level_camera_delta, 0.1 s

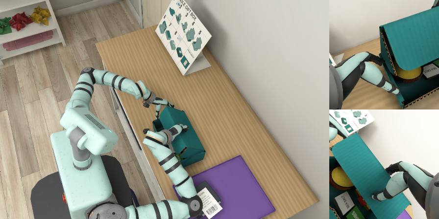R 72 1185 616, 24 95 18, 75 -30 60, 60, tips 13 4 105, 18 76 105, 4 76 105. L 13 1268 770, 19 87 -46, -91 -2 -41, 79, tips 14 7 105, 19 -84 106, 4 -86 105. Base. Camera 2202, 1 84 54, 100 -1 0

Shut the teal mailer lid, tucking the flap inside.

R501501501500500500498t500502499i500500500m500500500 L501505500500500501501t498500500i499496499m500500500 B500500500
